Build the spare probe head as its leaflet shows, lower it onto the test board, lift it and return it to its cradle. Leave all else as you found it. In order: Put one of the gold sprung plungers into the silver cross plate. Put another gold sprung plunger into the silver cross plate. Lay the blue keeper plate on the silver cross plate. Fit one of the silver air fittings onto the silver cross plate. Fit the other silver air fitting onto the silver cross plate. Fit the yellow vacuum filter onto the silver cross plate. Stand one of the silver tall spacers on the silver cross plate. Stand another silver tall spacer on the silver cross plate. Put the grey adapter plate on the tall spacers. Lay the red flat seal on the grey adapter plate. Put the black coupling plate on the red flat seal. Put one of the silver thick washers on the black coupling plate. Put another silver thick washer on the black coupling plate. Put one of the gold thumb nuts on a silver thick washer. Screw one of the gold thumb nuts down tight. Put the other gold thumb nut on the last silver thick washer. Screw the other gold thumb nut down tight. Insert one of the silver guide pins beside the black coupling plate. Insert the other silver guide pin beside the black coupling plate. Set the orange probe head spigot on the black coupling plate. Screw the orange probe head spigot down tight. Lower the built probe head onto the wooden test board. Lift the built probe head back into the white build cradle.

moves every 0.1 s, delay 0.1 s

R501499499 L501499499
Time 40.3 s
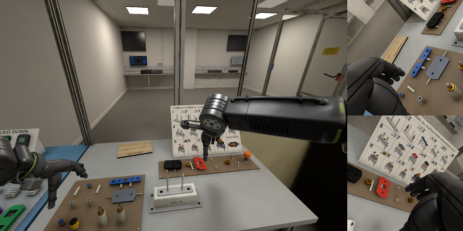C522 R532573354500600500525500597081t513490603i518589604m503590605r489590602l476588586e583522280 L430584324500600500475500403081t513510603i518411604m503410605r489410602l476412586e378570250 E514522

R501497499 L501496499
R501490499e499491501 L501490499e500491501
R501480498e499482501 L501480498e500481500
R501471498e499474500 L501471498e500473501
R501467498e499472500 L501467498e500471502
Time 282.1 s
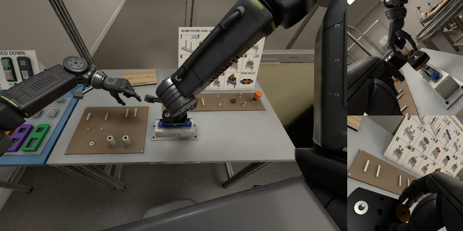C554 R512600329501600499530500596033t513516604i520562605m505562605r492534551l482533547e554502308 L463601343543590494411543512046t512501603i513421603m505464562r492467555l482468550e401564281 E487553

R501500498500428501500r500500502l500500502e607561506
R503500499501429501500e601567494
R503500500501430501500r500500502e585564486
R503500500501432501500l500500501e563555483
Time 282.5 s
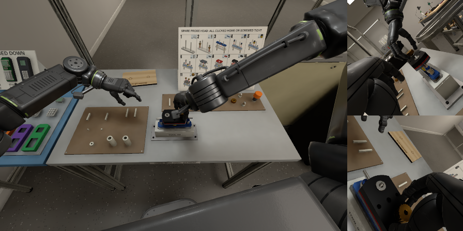C554 R511600328501600499452502588034t513516604i520562605m505562605r492535553l482533549e585517310 L463601342542590494410543512046t512501603i513421603m505464562r492467555l482468550e400564281 E487553

R502499501500435502500e538535486
R501499502500439502500r500500501e523526492
R500498502500440503500e509530501
R499498502499437503500r500499501
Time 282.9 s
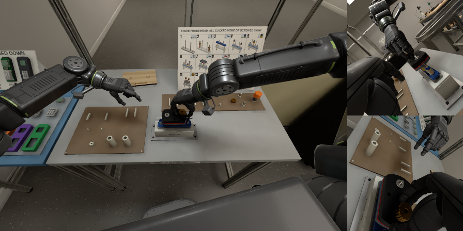C554 R512601328503600500406503534034t513516604i520562605m505562605r492534555l482533550e601531306 L463601343542590494410543512046t512501603i513421603m505464562r492467555l482468550e400564281 E487553

R499499500499432502500
R499499499498429502500
R498498498498428502500e462520529
R498498498497428502500e453509530
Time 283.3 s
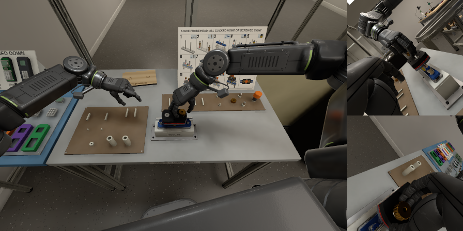C554 R512601329502600502408503461034t513516604i520562605m505562605r492533555l482533550e599541310 L463601343542590494410543512046t512501603i513421603m505464562r492467555l482468550e400564281 E487553

R498498497498428501500e444494529
R498499497498427500500e433471525
R498499497498432500500e423446516
R499498498499443499500e421432504
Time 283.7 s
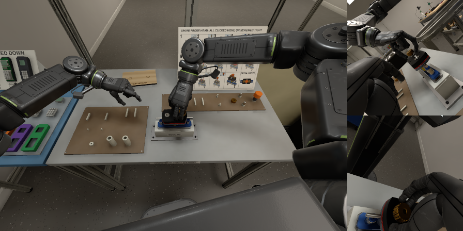C554 R512601328500600501465501407034t513516604i520562605m505562605r492533555l482533550e584540318 L463601342542590494410543512046t512501603i513421603m505464562r492467555l482468550e400564281 E487553

R500497500499459499500e432441496
R501497500500477499500
hold
R502499500
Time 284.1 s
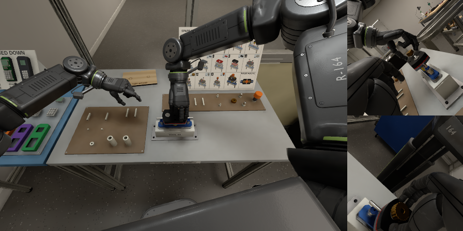C554 R512600328500600500509500400034t513516604i520562605m505562605r492533555l482533550e564522319 L463601342543590494411543512046t512501603i513421603m505464562r492467555l482468550e401564281 E487553

R502499500
hold
Rt500502500i500499500m500498500
Rt500505500i500496500m500495500
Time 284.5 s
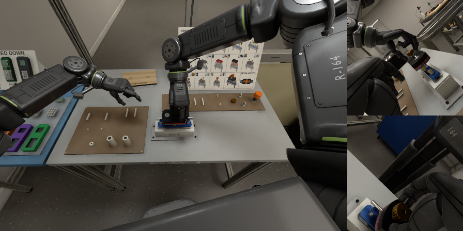C554 R512600328500600500510500400034t513516604i520562605m505562605r492533555l482533550e562521319 L463601342543590494411543512046t512501603i513421603m505464562r492467555l482468550e400564281 E487553

hold
Rt500504500i500496500m500495500
R501500499500501500500t500504500i500496500m500495500
R501500499500504500500t500504500i500496500
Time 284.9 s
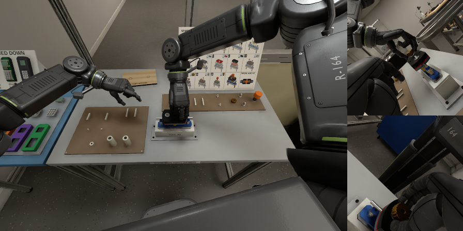C554 R512600328500600500510500400024t513521604i520558605m505557605r492533555l482533550e562521319 L463601342543590494411543512046t512501603i513421603m505464562r492467555l482468550e400564281 E487553

R501500499500507500500t500499500i500496500
R501499499500515500500t500506498i500498499m500497498e515509502
R501500499500523500500t501515496i499495498m500493497r500500498l501500498e526515502
R501500499500539500500t502522493i499492498m500491496e545525500
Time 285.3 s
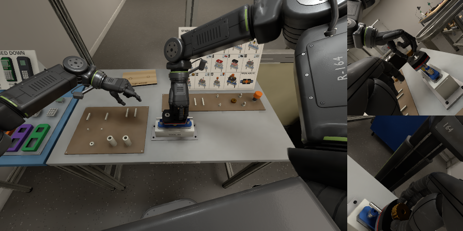C554 R512600329500600500500500400021t512522604i520555605m505555605r492533555l482533550e564521319 L463601342543590494411543512046t512501603i513421603m505464562r492467555l482468550e401564281 E487553

R501500499500554500500t503520494i499492498r500500497e560532495
R501499499500565501500t503520493i499491497m500490496l501500498e570537488
R501499499500570501500i498491497r500500498e570536481
R501499499500572501500r500500498l500500498
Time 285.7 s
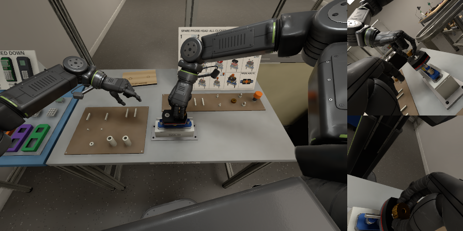C554 R512600328501600500445501416019t512523604i521555605m505554605r492533553l483533547e580530318 L463601342543590494411543512046t512501603i513421603m505464562r492467555l482468550e400564281 E487553

R501499499500572501500r500500498l500500498
R500499499501569501500e535490474
R500499498501565501500m499489496r500500498l500500498
R500499498501560501500e507470483
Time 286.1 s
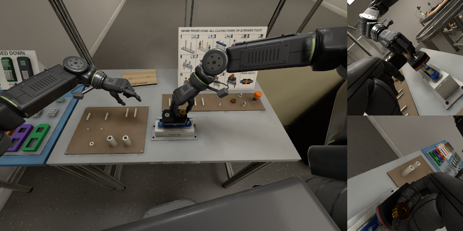C554 R512601329502600500402502480019t513524604i520555605m506555605r492533550l482533545e597533310 L463601343543590494411543512046t512501603i513421603m505464562r492467555l482468550e400564281 E487553

R500499497500555502500e503479489
R499499497500551502500t503519494r499501498l500501499e505500496
R499499498500554501500
R499499499501561501500
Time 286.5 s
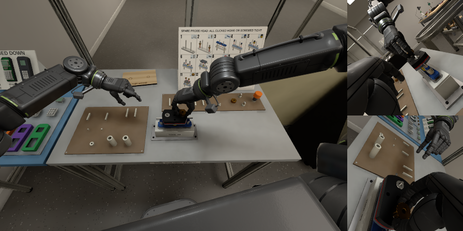C554 R512600328501600499409501541019t512524604i520555605m505554605r492534548l482534544e600526305 L463601343543590494411543512046t512501603i513421603m505464562r492467555l482468550e401564281 E487553

R499499500502568501500
R499499500502572501500e455497528
R498499499502572501500r500501499l500501499e434476528
R498499499501572500500e415455521
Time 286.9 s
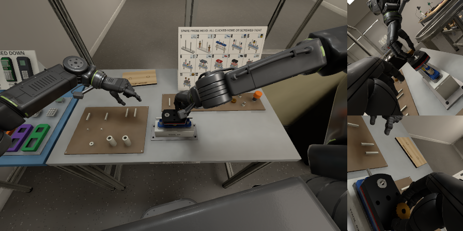C554 R512600328500600498460502592019t513524604i520555605m505554605r491534548l482534543e595530310 L463601343542590494410543512046t512501603i513421603m505464562r492467555l482468550e400564281 E487553

R499499499501572499500e403442508
R500499499501573498500e399441494
R500498499501573497500e402447482
R501498500501573497500e415463480
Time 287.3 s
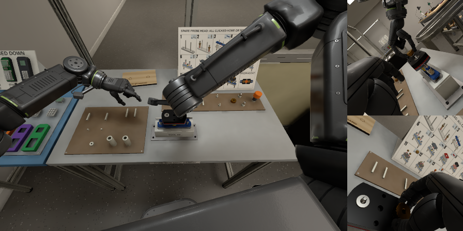C554 R512601328498600498537502593019t513523604i520555605m505554605r491535547l482535543e568514315 L463601343543590494410543512046t512501603i513421603m505464562r492467555l482468550e400564281 E487553

R501498500501573498500e429478481
R500498500501573499500e443490486
R500498499500566499500e460499492
R500499499500555499500e470502495
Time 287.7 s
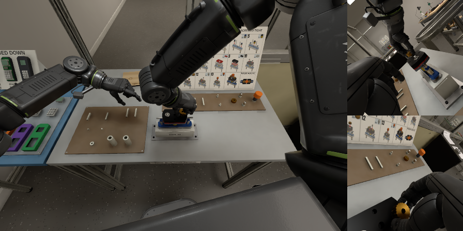C554 R512600329499600500593501537019t513523604i520555605m505554605r491535547l482535543e545504309 L463601343543590494411543512046t512501603i513421603m505464562r492467555l482468550e401564281 E487553

R500499499500538499500e480502496
R500499499500522500500
hold
hold
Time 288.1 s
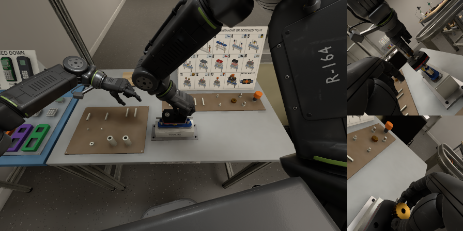C554 R512600329500600500600500495019t513523604i520555605m505554605r491535547l482535543e536504307 L463601342543590494411543512046t512501603i513421603m505464562r492467555l482468550e401564281 E487553

R501499499
hold
R501499499500499500500t502514496i499494499m500493498r500501500
R501499499500497500500t500504499i500498499m500498499
R501499499500492500500t500499500i500501500m500501500r500499500
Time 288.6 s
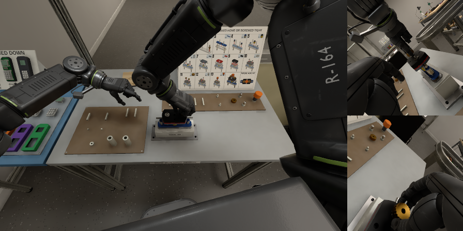C554 R512600329500600500600500495019t513523604i520556605m505554605r492535547l482535543e536504307 L463601342543590494411543512046t512501603i513421603m505464562r492467555l482468550e401564281 E487553

R501500499500482500500t500499500i500501500m500501500r500499500
R501500499500470500500t500498500i500502500m500502500
R501500499500455500500t500498500i500502500m500502500e503487490
R501499499500442500500t500495500i500505500m500506500r500500501l500500501e515488494
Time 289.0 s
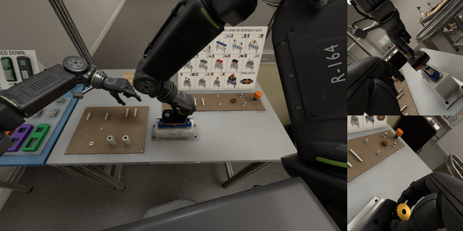C554 R512600329500600500599500517024t513521604i520557605m505557606r492534547l482535543e537503306 L463601342543590494411543512046t512501603i513421603m505464562r492467555l482468550e401564281 E487553

R501499499500434500500i500504500r500499505l500499503e535496504
R501499498500430500500r500500504l500498505e554506514
R501500499500429500500r500500503l500499503
R501500499500428501500r500501503e572517514
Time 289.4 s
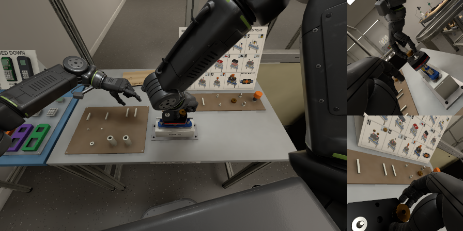C554 R512600329500600499563500578033t513517604i520562605m505562606r492534551l482533546e545501306 L463601343543590494411543512046t512501603i513421603m505464562r492467555l482468550e401564281 E487553

R500500498500428501500r500500503l501500501e588533516
R500499497500429501500e604553514
R501499498501429501500r500500502e607565504
R503500500501429502500l500500501e599568491
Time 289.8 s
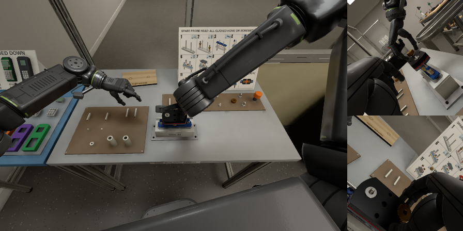C554 R511600328501600498488502599033t513516604i520562605m505562606r492534554l482533547e571509311 L463601343543590494411543512046t512501603i513421603m505464562r492467555l482468550e401564281 E487553

R503500500501430501500r500500501l500500501e582564484
R503500500501432501500l500500501e562552482
R502500500500435502500l500500501e537534486
R501499502500437502500l500500501e522529493
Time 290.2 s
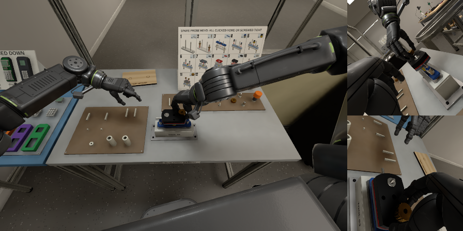C554 R511600328503600499421503562033t513516604i520562605m505562606r492534555l482533549e597528308 L463601343542590494410543512046t512501603i513421603m505464562r492467555l482468550e400564281 E487553

R500498503500438503500l500500501e508531502
R499498502499436503500
R499499500499433502500
R499499499498431502500
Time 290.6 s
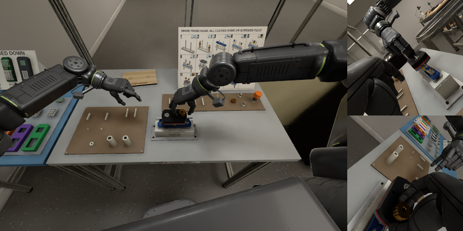C554 R512601329502600501400502496033t513516604i520562605m505562606r492534555l482533550e603538307 L463601343542590494410543512046t512501603i513421603m505464562r492467555l482468550e400564281 E487553

R498499498498429502500e462515528
R498498498498428501500e452508530
R498498497498428501500e443492529
R498499497498428500500e432465524
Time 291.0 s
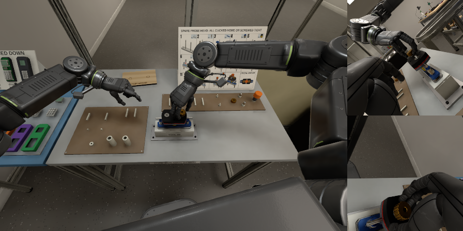C554 R512601329500600502432501426033t513516604i520562605m505562606r492534555l482533550e593543315 L463601342542590494410543512046t512501603i513421603m505464562r492467555l482468550e400564281 E487553

R498499497498434500500e423440514
R499498499499444499500e420430503
R501497500500461499500e435442495
R502497501501478499500
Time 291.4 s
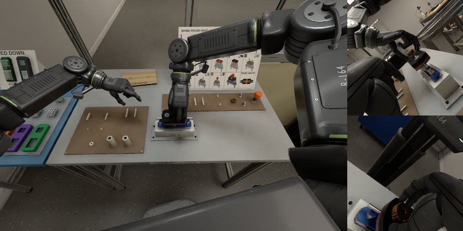C554 R511601328499600499497499400033t513516604i520562605m505562606r492534555l482533550e572529320 L463601342543590494411543512046t512501603i513421603m505464562r492467555l482468550e400564281 E487553

hold
hold
hold
hold
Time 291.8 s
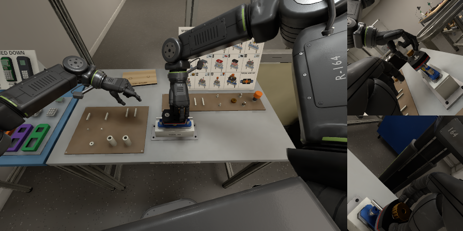C554 R512600329499600500510500401033t513516604i520562605m505562606r492534555l482533550e562521319 L463601342543590494411543512046t512501603i513421603m505464562r492467555l482468550e400564281 E487553

Rt499503500i500498500m501497499
Rt499505500i500496500m501494499
R501499498500501500500m500495500
R501499499500502500500t500505500i500496500m500496500
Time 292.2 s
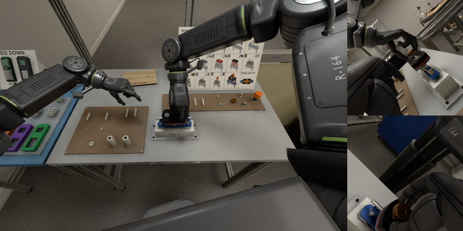C554 R512600329500600500510500401027t512519604i520559605m506558605r492534555l482533550e562521319 L463601342543590494411543512046t512501603i513421603m505464562r492467555l482468550e400564281 E487553

R501499499500505500500t500504500i500496500m500496500
R501500499500508500500t500504500i500496500
R501500499500515500500t500501500i500501500m500499500e516510502
R501500499500524500500t501509497i499497499m500496498r500500499e528518503
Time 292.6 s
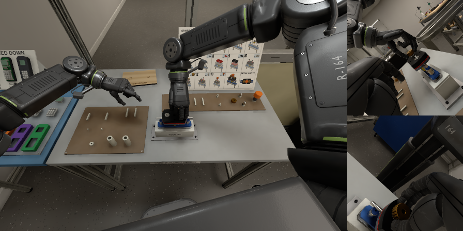C554 R512600328500600500505500400022t512522605i520556605m506556605r492534555l482533550e563521319 L463601342543590494411543512046t512501603i513421603m505464562r492467555l482468550e400564281 E487553

R501500499500540500500t502517495i499494498m499493497r500500497l500500498e547527500
R501500499500555500500t503521493i499491498m499491496l501500498e561534495
R501499499500566500500i499491498e570537487
R501499499500571501500i499491498m500490497r500500498l501501498e568532480
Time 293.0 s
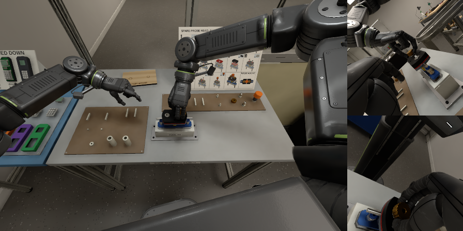C554 R512601328501600501461501408019t512524604i520556605m505555605r492534552l482533548e575527319 L463601342543590494411543512046t512501603i513421603m505464562r492467555l482468550e400564281 E487553

R501499499500572501500r500500498l500500498
R501499499500572501500r500500498e548501472
R500499499500569501500r500500498l500500498e536491474
R500499499501565502500
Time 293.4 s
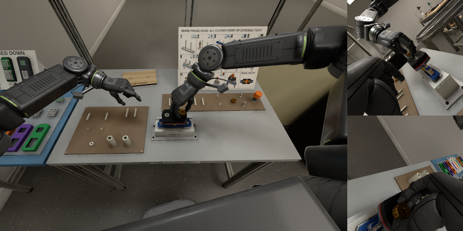C554 R512600329502600500407502464019t511524604i521556605m505555605r492534550l482533546e595534312 L463601342543590494411543512046t512501603i513421603m505464562r492467555l482468550e400564281 E487553

R500499498501560502500t504519494i498490497m499490496r500500498l500501498e508471483
R500499497500555502500e504482490
R499499497500552501500e505505498
R499499498500557501500r500501499l500501499
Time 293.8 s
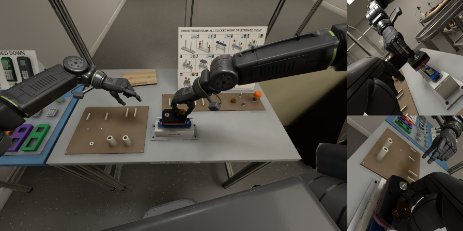C554 R512601329501600500404501530019t512524604i520556605m505555605r492534548l482534544e600527306 L463601343543590494411543512046t512501603i513421603m505464562r492467555l482468550e401565281 E487553

R500499500501564501500
R499499500502570501500
R499499500502572501500e450490529
R498499499502572500500r499501499e428468528
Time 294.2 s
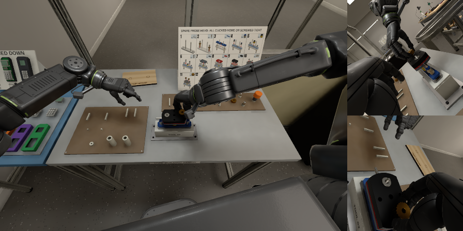C554 R512600328501600498446502584019t512524604i520556605m505555605r492535548l482535543e598531309 L463601343542590494410543512046t512501603i513421603m505464562r492467555l482468550e400564281 E487553

R499499499502572500500e411447518
R499499500501572498500e401439505
R500498500501573498500e399440491
R500498500501573497500e404449481
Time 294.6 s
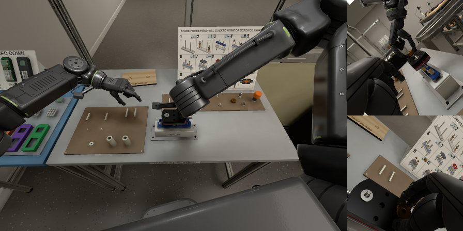C554 R511601328498600498522502598019t512524604i520555605m504555605r491536547l482535543e574519316 L463601343542590494410543512046t512501603i513421603m505464562r492467555l482468550e400564281 E487553

R501498500501573498500e418466480
R501498500501573498500e431480481
R501498500501572499500e447492487
R500498499500564499500e463500493
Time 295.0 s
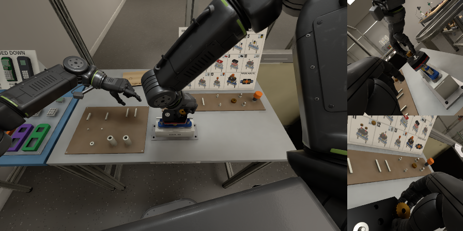C554 R512601329499600500586501552019t512524604i520555605m505554605r491536547l482535543e548505310 L463601343543590494411543512046t512501603i513421603m505464562r492467555l482468550e401564281 E487553

R500499499500553499500e473503496
R500499498500535500500e482502497
R500499498500519500500
hold
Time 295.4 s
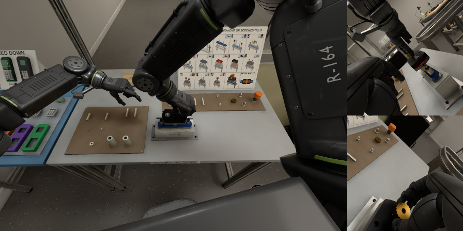C554 R512601328500600500600500498019t512524604i520555605m505555605r491536547l482535543e537505308 L463601342543590494411543512046t512501603i513421603m505464562r492467555l482468550e401564281 E487553

Rt503518494i498491497m500492497r500501500
Rt503513496i499493498m501494498
hold
R501499499500499500500t502508498i499496499m500496499
R501499499500496500500t500502500i500499500m499499500
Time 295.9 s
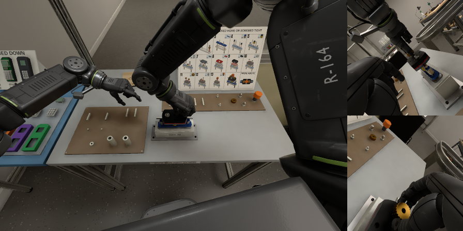C554 R512601328500600500600500495019t513524604i520556605m505555605r491536547l482535543e536505307 L463602342543590494411543512046t512501603i513421603m505464562r492467555l482468550e401564281 E487553

R501499499500490500500t499499500i500501500m499500500r500499500
R501500499500480500500t500499500i500501500m500501500
R501500499500468500500t500498500i500502500m500502500
R501500500500452500500t500498500i500502500m500503500
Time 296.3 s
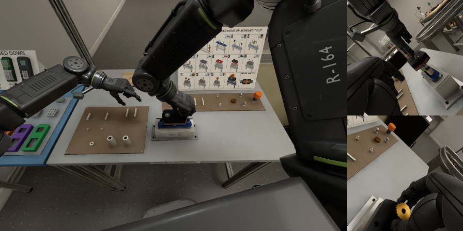C554 R512601328500600500600500504022t512522605i520557605m505556606r491536547l482535543e536504307 L463602342543590494411543512046t512501603i513421603m505464562r492467555l482468550e401564281 E487553

R501499499500440500500t500494500i500505500m500506500r500500501l500499502e520490496
R501499498500432500500t500495500i500503500r500499503e539498506
R501499498500430500500t500497500m501503500l501498505e554506513
R501500499500429500500i500501500r500499506l500500503e561509513
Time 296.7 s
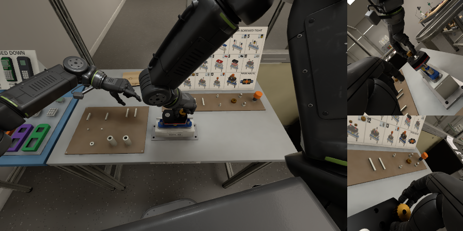C554 R512601329500600500581500559032t512517605i520561605m505561606r491535548l481534544e542501305 L463601343543590494411543512046t512501603i513421603m505464562r492467555l482468550e401564281 E487553

R501500499500429501500l500500503e575520514
R500500498500428501500l500500501e591536515
R500499498500429501500r500500502l500500501e604555511
R502500499501429501500l500500501e606566501
